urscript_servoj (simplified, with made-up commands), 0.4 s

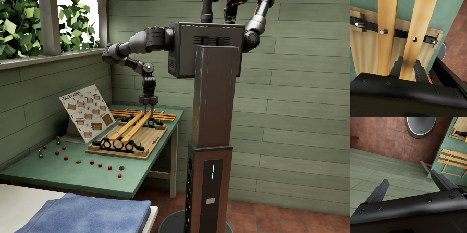R joints -21 146 38 117 -63 45 158, 429 -317 563, 0 0 -100, 0 100 0, 110. L joints 73 37 -117 126 -66 -32 -32, 327 247 111, 0 0 -100, -45 -89 0, 31. Torso joints 936. Base. Camera -1399 567 642, 92 -26 -30, -27 -96 3
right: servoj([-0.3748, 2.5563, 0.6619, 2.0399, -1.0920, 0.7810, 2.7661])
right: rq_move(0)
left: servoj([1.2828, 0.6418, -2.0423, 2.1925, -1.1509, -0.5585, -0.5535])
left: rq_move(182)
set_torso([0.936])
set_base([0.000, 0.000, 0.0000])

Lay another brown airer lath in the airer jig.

left: servoj([1.2622, 0.6344, -2.0443, 2.1596, -1.1423, -0.5587, -0.5726])
left: rq_move(255)
set_base([0.000, 0.000, -0.0002])
